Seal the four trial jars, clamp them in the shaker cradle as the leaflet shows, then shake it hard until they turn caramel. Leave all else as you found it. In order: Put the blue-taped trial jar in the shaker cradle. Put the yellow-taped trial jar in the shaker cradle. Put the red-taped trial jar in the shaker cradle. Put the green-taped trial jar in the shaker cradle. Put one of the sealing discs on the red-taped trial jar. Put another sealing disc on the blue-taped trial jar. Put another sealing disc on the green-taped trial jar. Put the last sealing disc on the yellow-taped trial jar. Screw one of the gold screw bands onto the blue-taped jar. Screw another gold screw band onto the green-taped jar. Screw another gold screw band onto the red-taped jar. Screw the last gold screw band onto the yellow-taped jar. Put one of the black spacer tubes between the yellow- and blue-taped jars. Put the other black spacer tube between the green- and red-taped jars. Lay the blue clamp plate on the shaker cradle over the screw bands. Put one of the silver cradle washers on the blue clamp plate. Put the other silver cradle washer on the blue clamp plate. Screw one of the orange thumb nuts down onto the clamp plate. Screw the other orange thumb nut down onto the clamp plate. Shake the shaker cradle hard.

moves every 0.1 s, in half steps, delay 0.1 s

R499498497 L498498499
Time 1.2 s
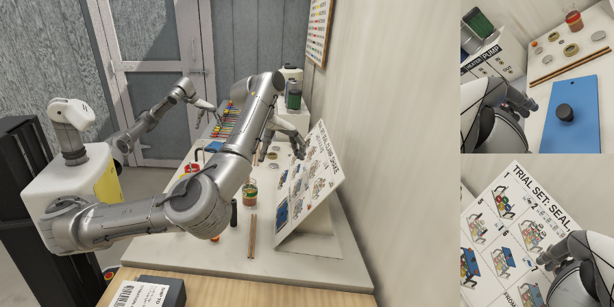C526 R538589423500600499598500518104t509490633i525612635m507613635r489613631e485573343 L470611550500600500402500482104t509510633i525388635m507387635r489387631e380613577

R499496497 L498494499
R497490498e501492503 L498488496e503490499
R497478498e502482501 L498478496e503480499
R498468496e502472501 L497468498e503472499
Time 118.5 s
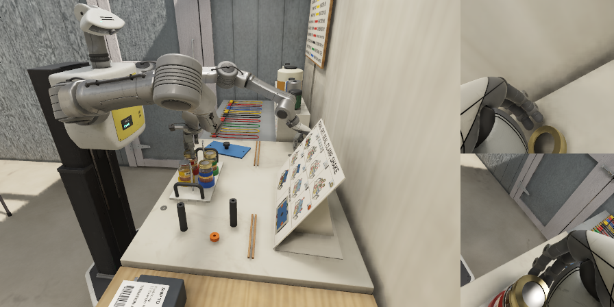C526 R455616486499600500471500596047t513516634i528581635m505578634r489547560e471524389 L589637529500600500400500495059t512487634i525411636m507413636r489457571e492550564

R497428464500486500500t499494499i499507500m501508500r500499503 L496504499t501496500i500505500m500506500
R500426436500476500500t499493500i498510501m501511501r500497506 Lt501496500i500505500m500506500
R503444413500468500500t499495500i498507500m501508501r500497507 Lt501496500i500506500m500506500
R504468403500464500500t500499501i499502500r500498507 Lt500501500i500506500m500501500
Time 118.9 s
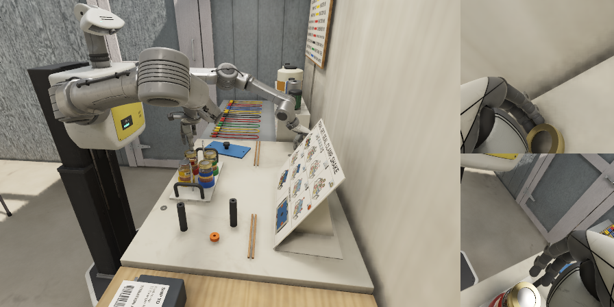C526 R455603479500600500462500593058t512512633i527588635m506585634r489546563e464521378 L589639529500600500400500495049t513483634i525417636m506419636r489457571e492552563

R504486401500462502500i499499500r500499505 Lt500499500i500501500m500502499
R504494401498462502500 L496502500t501482497i500507498m500509497r500500499
R504500403498460500500t500501500r500500502 Lt503465491i499515496m500516494r500500497
R502506403498460500500 L496496500t505454485i498521494m499521492
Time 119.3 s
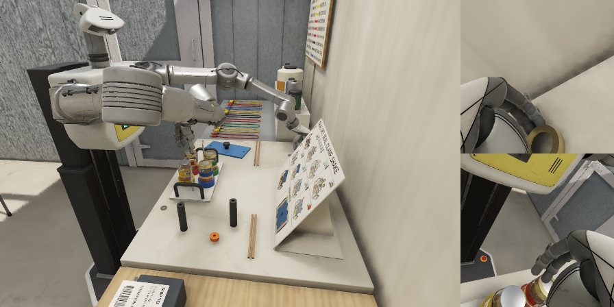C526 R456599462500600501442499582062t512511634i526590635m506589635r489543570e454526362 L589639529500600500400500495048t513484634i525420636m506421636r489457571e492552563

R504512403498460500500 L490478497500496500500t505457485i498522494r500500497
R508514400498462500500 L478458489500488500500t505456485i497523494m499523492r500500497
R508514400498462500500 L448444474500470500500t505457485r500500497
R507516398496460500500 L421442462500452502500t505457485r500500497
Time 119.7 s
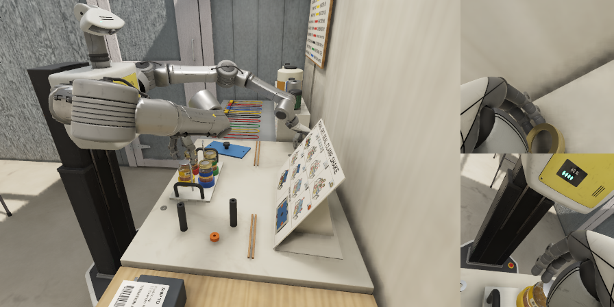C526 R458600439501600501420500560061t512512634i526590635m506589635r489543571e445529353 L587635528501600499400500491044t514480634i526420635m506422635r489456567e493547564

R503518399496460500500 L403448452500440502500t505456485m500522492r500499497
R503520399498460500500 L397458450502436502500t504456485r500499497
R504524401498462500500e474502483 L393464451502434502500t504456485r500499497
R502530405496464500500e478502487 L391466451502434502500t504456485r500499498e498456434
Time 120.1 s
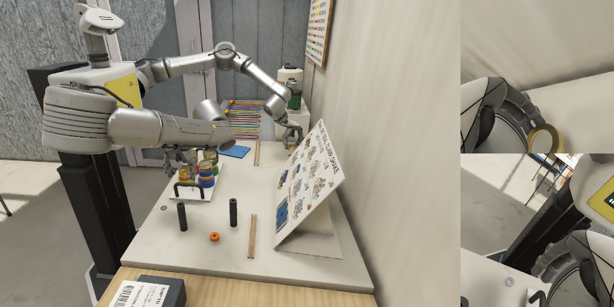C526 R459604418500600502406500535061t512512634i526590635m506589635r489543571e437530347 L570625519501600498411501454044t513481634i525420635m506422635r489456563e492527558

R503534427496470499500e489508493 L391470451502434504500t504456485e499468432
R504534449496478499500 L391468451502434504500t504456485r500498499e500478434
R501522476 L391472449502434504500t504456485e498488440
R499508494498496500500 L391472451500434504500t504456484e499494444
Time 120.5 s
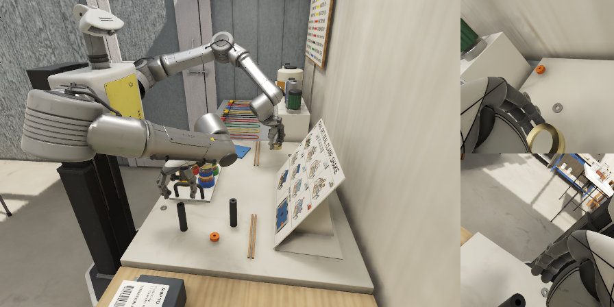C526 R460611402501600501401500514061t512512634i526590635m506589635r489543571e433531344 L548619509502600499442501419044t513481634i525420635m506422635r489454561e491517546

R498500502 L391470451500432504500t504456484
L391470453500432504500t504456484
L391474451500434504500t504456485
L391476449500434504500t504457485
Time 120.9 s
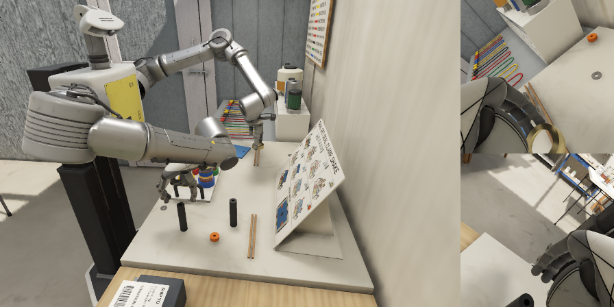C526 R460612401500600501401500513061t512512634i526590635m506589635r489543571e433532344 L526613499502600500486500401044t513480634i525420635m506422635r489453560e490515537

L391476449500432504500t504457485
L391476449499432504500t504456485e499504476
L391478451498432502500t504456484
L391478451498432502500t504456484
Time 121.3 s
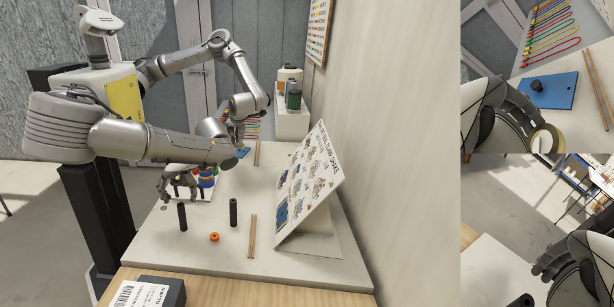C526 R460612401500600501401500513061t512512634i526590635m506589635r489543571e434532344 L504608488502600501533500406044t513481634i525420635m506422635r489453560e490515531

L391480451499432504500t504456484
L391482451499432504500t504456485
L389484449499432504500t504457485
L389488449496432502500t504457485e500498502
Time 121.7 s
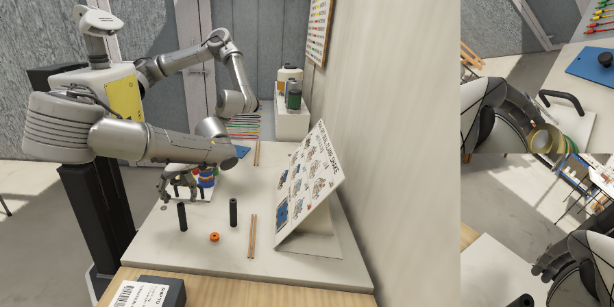C526 R460612401500600501401500513061t512512634i526590635m506589635r489543571e434532344 L485605480501600502569500428044t513480634i525420635m506422635r489453560e489514530

L387498452496432502500t504456484e500498502
L394508455496436502500t504456484
L421520466497452504500t504456484
L453528478497470504500t503457484
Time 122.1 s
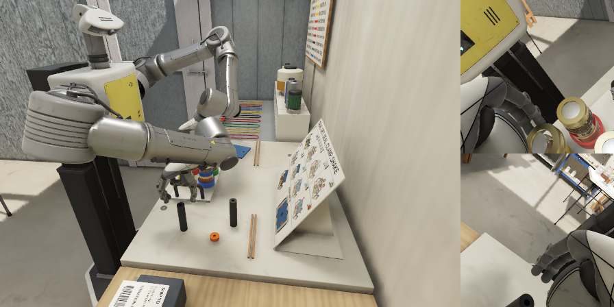C526 R460612401500600501401500513061t512512634i526590635m506589635r489543571e434532344 L459605468501600502596499473044t513480634i525420635m506422635r489453560e489513530

L477520491496484502500t503457484
L490508497t503457485
Lt503457485
Lt503457485
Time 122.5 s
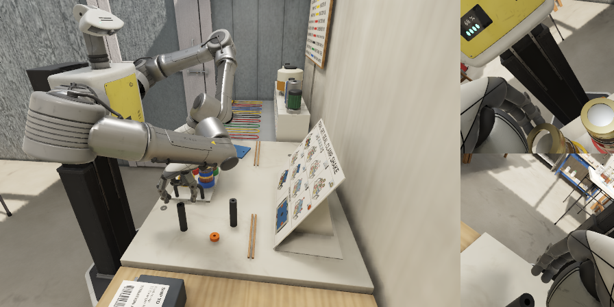C526 R461612401500600501401500513061t512512634i526590635m506589635r489543571e434532344 L453609465500600501599500488044t514480634i525420635m506422635r489453560e490515529

L498498502t503457485
Lt503457485
R499498504 L500498504t503457485
R499498506 L501500506t503457485
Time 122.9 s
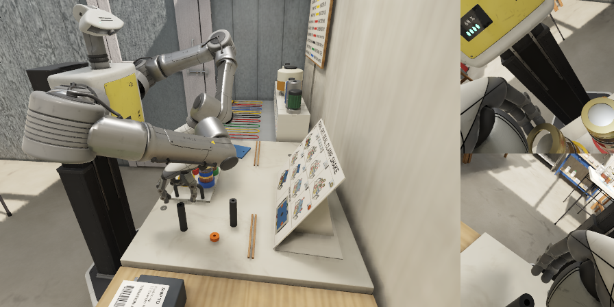C526 R460612401500600501401500513061t512512634i526590635m506589635r489543571e434532344 L453609465500600500599500488044t514480634i525420635m506422635r489453560e490516529

Lt503457485
Lt503457485
Lt503457485
Lt503457485
L492502501499500492500t503457485
